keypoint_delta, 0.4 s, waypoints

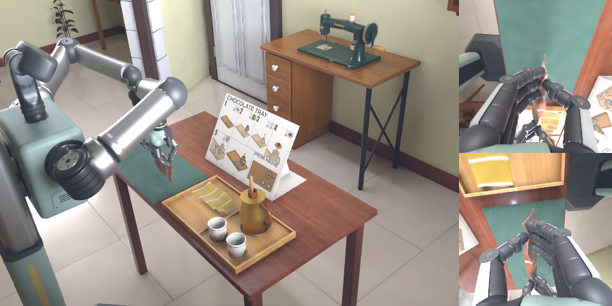R -324 980 1527, 0 100 -1, -82 -1 -58, 0, tips 0 -21 142, 23 -7 143, 0 -4 145, -23 -6 144. L -405 980 1647, 0 100 -1, 82 1 57, 0, tips 0 20 143, 23 6 144, 0 3 145, -23 6 143. Base. Camera 1883, -4 53 84, 100 8 0

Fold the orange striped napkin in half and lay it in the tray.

R529488413499500499499499498t500502499i500500500m500498499r500501500 L530486412499500499499500498t500495498i500500500m500504498r500501500 B500500500
